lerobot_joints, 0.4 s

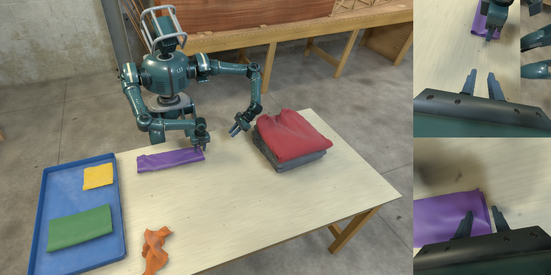R joints 71 -3 -93 77 -108 86 -99, 406 90 818, 0 -4 -100, 0 100 -4, 42. L joints 74 76 -89 100 -56 64 -80, 413 290 906, 0 -64 -77, -100 0 0, 26. Torso joints 388. Base. Camera 1403 -184 1938, -68 22 -70, 30 95 0
{"right_j1.pos": 71.2, "right_j2.pos": -2.9, "right_j3.pos": -92.7, "right_j4.pos": 76.8, "right_j5.pos": -108.1, "right_j6.pos": 86.5, "right_j7.pos": -99.1, "right_grip.pos": 38, "left_j1.pos": 74.0, "left_j2.pos": 76.2, "left_j3.pos": -88.8, "left_j4.pos": 99.8, "left_j5.pos": -55.6, "left_j6.pos": 64.2, "left_j7.pos": -80.0, "left_grip.pos": 23, "t1.pos": 387.7, "forward.pos": 0.0, "left.pos": 0.0, "turn_left.pos": 0.0}

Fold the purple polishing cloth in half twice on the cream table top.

{"right_j1.pos": 70.3, "right_j2.pos": -3.3, "right_j3.pos": -93.5, "right_j4.pos": 75.4, "right_j5.pos": -108.6, "right_j6.pos": 85.4, "right_j7.pos": -99.7, "right_grip.pos": 38, "left_j1.pos": 74.0, "left_j2.pos": 76.1, "left_j3.pos": -88.8, "left_j4.pos": 99.5, "left_j5.pos": -55.6, "left_j6.pos": 64.3, "left_j7.pos": -80.1, "left_grip.pos": 23, "t1.pos": 387.6, "forward.pos": 0.0, "left.pos": 0.0, "turn_left.pos": 0.0}
